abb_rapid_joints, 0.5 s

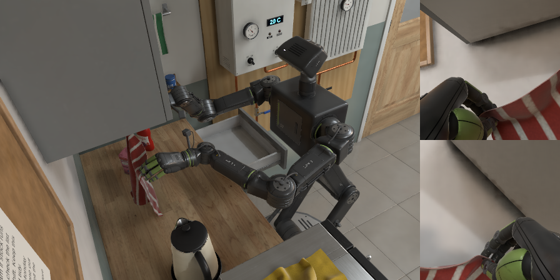R joints 78 15 -36 82 7 -68 31, 714 -130 1328, 75 -7 -66, 66 6 75, 0, tips 16 45 122, 22 57 125, 4 56 124, -13 52 122, -27 54 109. L joints 84 18 -79 83 -11 -65 109, 717 23 1238, 87 -23 -44, -50 -36 -79, 0, tips 15 -49 121, 24 -53 126, 5 -53 124, -13 -47 122, -27 -50 109. Torso joints 467. Base. Camera 798 879 2002, -28 -73 -62, -90 43 -9
T_ROB_R: MoveAbsJ [78.2,14.6,-36.4,82.0,6.6,-67.9,30.8], vmax, fine, tool0;
T_ROB_R: g_MoveTo 0.0;
T_ROB_R: Set_thumb [15.6,44.7,121.8];
T_ROB_R: Set_index [21.6,56.9,124.8];
T_ROB_R: Set_middle [3.7,55.5,123.8];
T_ROB_R: Set_ring [-12.6,52.2,121.7];
T_ROB_R: Set_little [-27.4,54.1,109.4];
T_ROB_L: MoveAbsJ [83.9,17.5,-78.5,82.8,-10.9,-65.1,108.9], vmax, fine, tool0;
T_ROB_L: g_MoveTo 0.0;
T_ROB_L: Set_thumb [15.3,-48.8,121.0];
T_ROB_L: Set_index [24.2,-53.5,125.8];
T_ROB_L: Set_middle [4.5,-52.9,123.9];
T_ROB_L: Set_ring [-12.6,-47.4,121.8];
T_ROB_L: Set_little [-27.2,-49.5,109.4];
Set_torso [466.7];
Set_base [0.0,0.0,0.0];

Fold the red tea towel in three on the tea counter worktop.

T_ROB_R: MoveAbsJ [78.9,12.9,-35.4,70.0,10.1,-56.5,28.4], vmax, fine, tool0;
T_ROB_R: Set_thumb [17.2,56.3,116.8];
T_ROB_R: Set_index [20.4,48.0,121.1];
T_ROB_R: Set_middle [3.9,52.9,122.6];
T_ROB_R: Set_little [-27.5,54.0,109.4];
T_ROB_L: MoveAbsJ [88.3,15.3,-83.1,70.8,-14.6,-55.8,104.5], vmax, fine, tool0;
T_ROB_L: Set_thumb [18.5,-67.9,110.9];
T_ROB_L: Set_index [19.7,-36.3,118.5];
T_ROB_L: Set_middle [4.6,-46.8,121.0];
T_ROB_L: Set_ring [-12.6,-47.3,121.8];
T_ROB_L: Set_little [-27.1,-49.5,109.4];
